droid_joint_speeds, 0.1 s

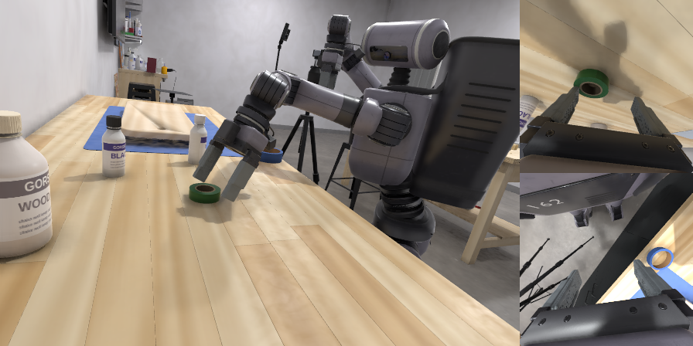R joints 129 2 -79 87 129 -102 94, 276 39 1146, 0 0 -100, 0 100 0, 94. L joints 100 1 88 108 102 68 131, 312 646 961, 21 45 -87, -90 43 0, 94. Torso joints 312. Camera 28 1127 1169, 36 -88 -30, -90 -42 14

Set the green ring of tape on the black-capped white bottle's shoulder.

[-0.02, -0.05, -0.03, -0.09, -0.02, -0.02, -0.04, 0.00, -0.11, 0.02, 0.13, -0.07, 0.12, -0.09, 0.03, 0.00, -0.001]
